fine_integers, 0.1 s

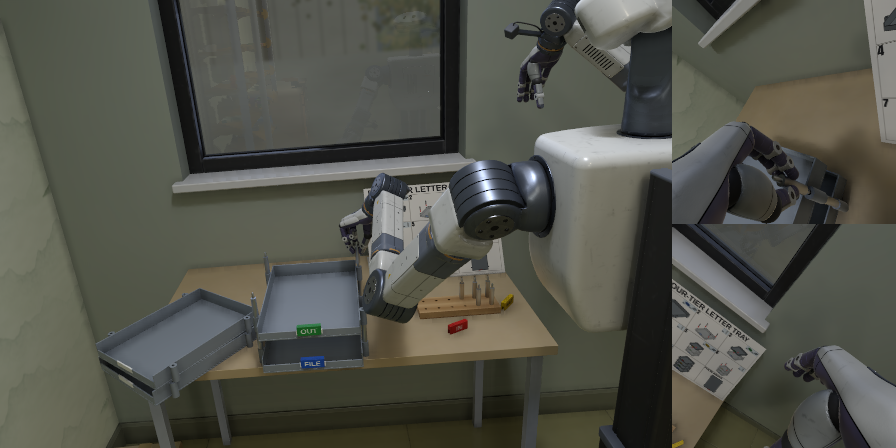R 608 -47 553, 0 0 -100, 100 0 0, 96, tips 15 -12 123, 21 106 124, 4 106 125, -13 107 122, -28 104 102. L 623 405 183, 1 7 -100, -66 -75 -6, 4, tips 15 -36 124, 24 -54 125, 6 -57 126, -10 -42 56, -22 -42 51. Base. Camera -668 455 761, 93 0 -36, -3 -100 -8
60837,-4698,55311,-22214,-22211,4,9600,1497,-1196,12309,2111,10564,12424,396,10619,12531,-1254,10667,12163,-2814,10435,10223,62268,40500,18330,-28686,10861,237,415,1512,-3600,12419,2385,-5362,12501,593,-5669,12581,-1044,-4225,5588,-2207,-4189,5075,0,0,0

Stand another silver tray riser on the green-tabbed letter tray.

60836,-4695,55312,-22214,-22211,3,9600,1493,-1193,12310,2113,10562,12425,393,10618,12531,-1256,10666,12164,-2815,10434,10224,62268,40501,18026,-28683,10867,233,0,1486,-4420,12175,2327,-5142,12419,606,-5101,12375,-1066,-4247,5576,-2151,-4146,5087,-2,-5,4
